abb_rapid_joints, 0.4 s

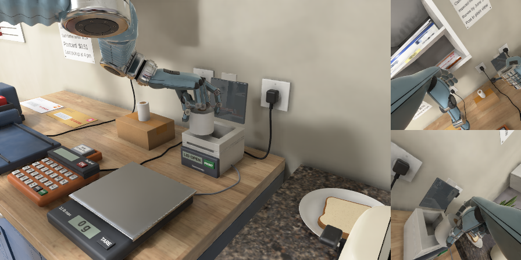R joints 77 47 -95 86 32 -84 117, 653 -258 170, 11 -12 -99, 70 -70 16, 34, tips 16 50 129, 17 132 128, 7 70 68, -9 65 58, -22 63 51. L joints 93 55 -51 128 66 -104 85, 476 51 461, 0 0 -100, -100 0 0, 108, tips 16 -23 126, 25 -155 127, 7 -155 127, -11 -156 122, -28 -156 103. Torso joints 580. Camera 78 -718 454, 70 58 -41, 63 -78 -3
T_ROB_R: MoveAbsJ [77.2,46.7,-94.9,85.7,32.0,-83.7,117.5], vmax, fine, tool0;
T_ROB_R: g_MoveTo 34.5;
T_ROB_R: Set_thumb [16.3,49.8,128.7];
T_ROB_R: Set_index [16.6,131.9,127.6];
T_ROB_R: Set_middle [7.2,69.7,67.6];
T_ROB_R: Set_ring [-9.5,64.8,57.6];
T_ROB_R: Set_little [-22.2,63.0,50.9];
T_ROB_L: MoveAbsJ [92.9,55.2,-51.0,127.5,65.9,-103.9,85.0], vmax, fine, tool0;
T_ROB_L: g_MoveTo 108.0;
T_ROB_L: Set_thumb [16.1,-22.9,126.4];
T_ROB_L: Set_index [24.9,-155.2,127.3];
T_ROB_L: Set_middle [6.5,-155.1,127.3];
T_ROB_L: Set_ring [-11.4,-155.8,122.4];
T_ROB_L: Set_little [-28.0,-155.7,103.1];
Set_torso [579.8];

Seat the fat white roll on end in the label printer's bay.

T_ROB_R: MoveAbsJ [77.2,40.9,-93.7,70.0,32.5,-75.8,111.5], vmax, fine, tool0;
T_ROB_R: g_MoveTo 19.5;
T_ROB_R: Set_thumb [16.0,64.1,128.1];
T_ROB_R: Set_index [17.7,106.6,126.6];
T_ROB_R: Set_middle [7.7,69.3,65.9];
T_ROB_R: Set_ring [-9.7,65.1,57.5];
T_ROB_R: Set_little [-21.1,62.1,51.4];
T_ROB_L: MoveAbsJ [92.6,55.1,-51.2,127.8,65.7,-103.8,85.2], vmax, fine, tool0;
Set_torso [582.6];
